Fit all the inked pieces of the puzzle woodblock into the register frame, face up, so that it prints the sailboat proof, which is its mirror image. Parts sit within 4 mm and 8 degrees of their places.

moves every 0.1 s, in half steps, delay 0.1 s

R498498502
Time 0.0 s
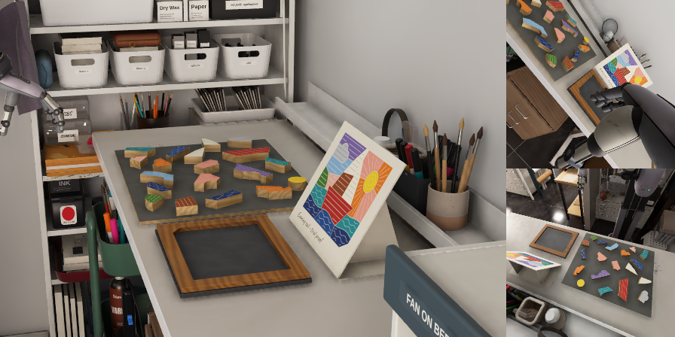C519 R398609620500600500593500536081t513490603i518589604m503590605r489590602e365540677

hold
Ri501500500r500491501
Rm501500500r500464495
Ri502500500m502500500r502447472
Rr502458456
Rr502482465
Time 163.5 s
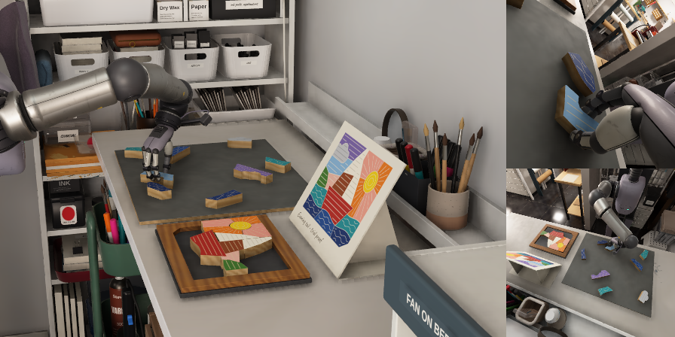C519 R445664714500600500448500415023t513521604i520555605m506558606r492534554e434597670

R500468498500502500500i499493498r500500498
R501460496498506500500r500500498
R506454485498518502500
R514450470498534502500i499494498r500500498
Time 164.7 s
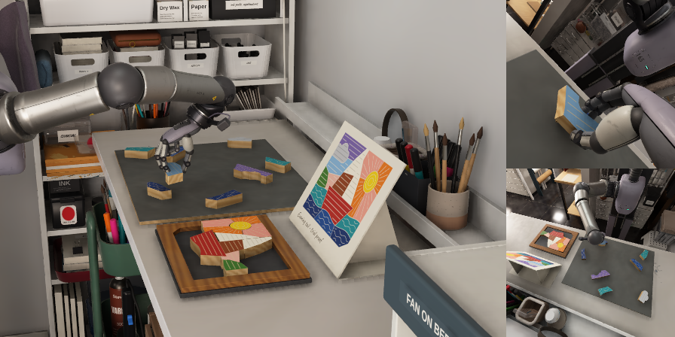C519 R457652690494600499401494486023t513521605i520555606m505558606r492535547e436594645

R545498405491600505500
R545498405491598505500
R547498404489598506500
R547498404489598506500
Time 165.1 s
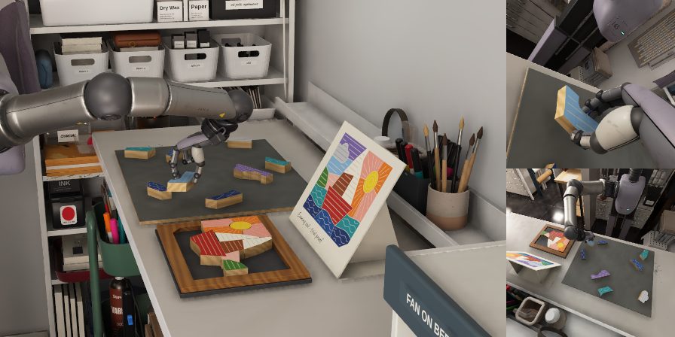C519 R465652674490599499409491541023t513521605i520555606m505558606r492536547e433595630

R547498406486598504500
R545498405486598504500
R545498405484598504500
R547498404484598504500
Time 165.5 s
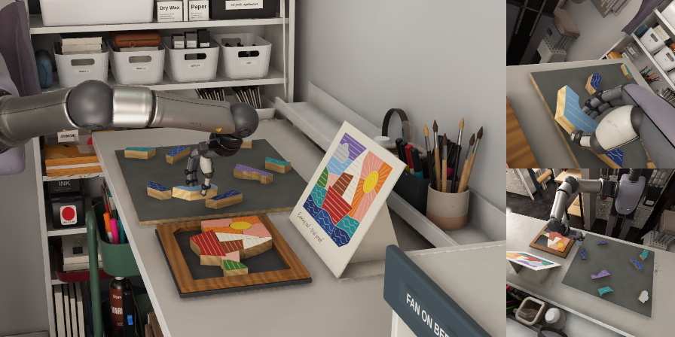C519 R473652658486599498445494583023t513521605i520555606m505558606r492536547e428596618

R547498406482598505500e462510443
R547496406482598505500e462508449
R547498404482598505500
R547498404480598505500
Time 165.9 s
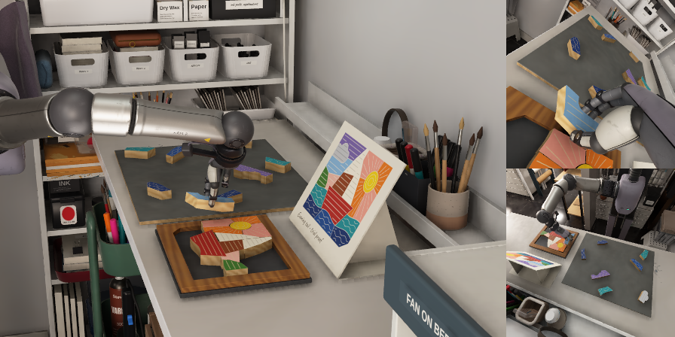C519 R481652642482598498498502600023t513521605i520555606m505558606r492536547e421598608

R547498404479598505500
R547496406478598503500
R547496406478596503500
R547498406476596503500
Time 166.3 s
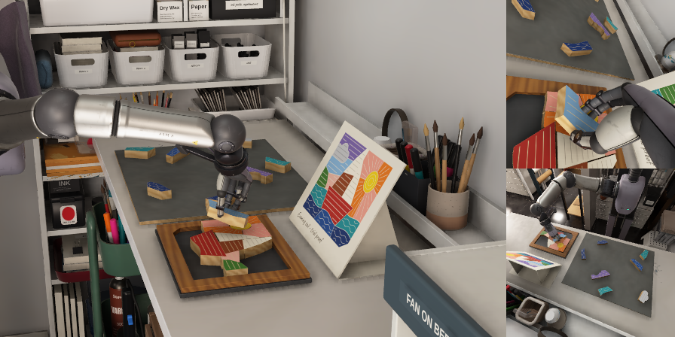C519 R489652627477597497550514586023t513521605i520555606m505558606r492536547e416597603

R547498404474596504500
R547498404474596502500
R546498411474592502500
R541500417474584502500
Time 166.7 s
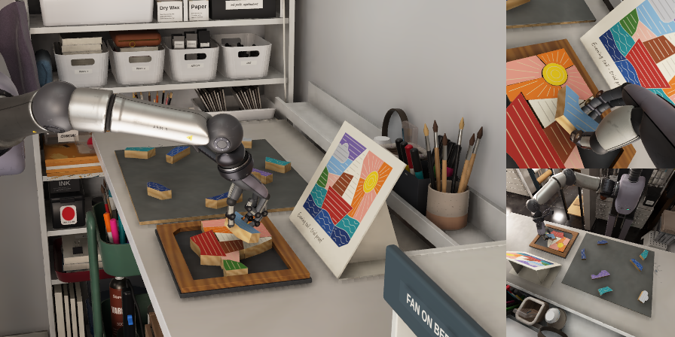C519 R496653611474596498586525545023t513521605i520555606m505558606r492536547e415594604

R535502432478570501500
R525508450482552501500
R516508469488532500500
R508506485494518501500
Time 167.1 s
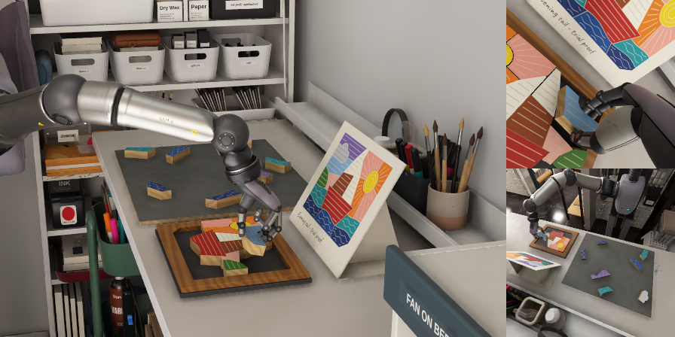C519 R502654600471596497596529507023t513521605i520555606m505558606r492536547e419592609

hold
hold
hold
hold
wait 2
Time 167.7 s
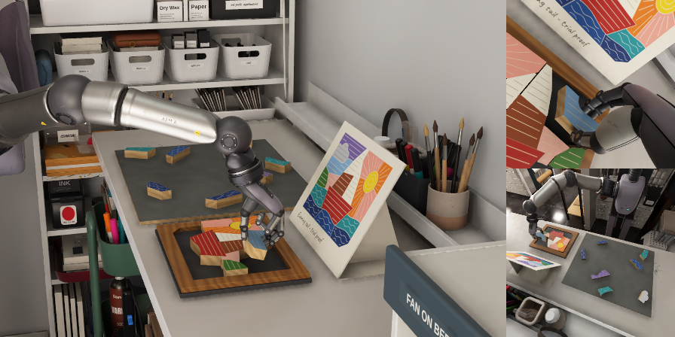C519 R503654599471596497596529502023t513521605i520555606m505558606r492536547e421592610

R497496505t499512497m501493497r500501500
hold
hold
hold
hold
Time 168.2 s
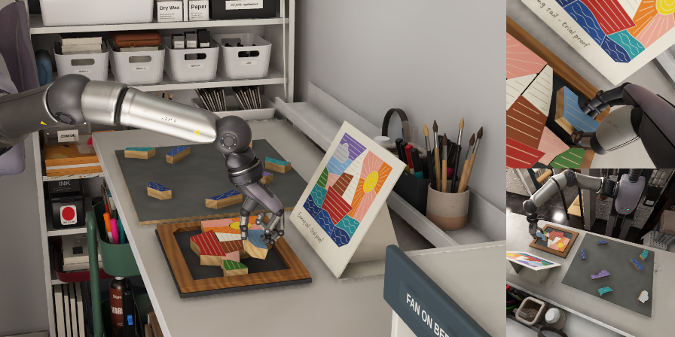C519 R502654599471596497596529502023t511521604i520554606m506558605r492536547e421592610

R498506502500502500500
R498512502500504500500
R498518502t502512497
R498516502
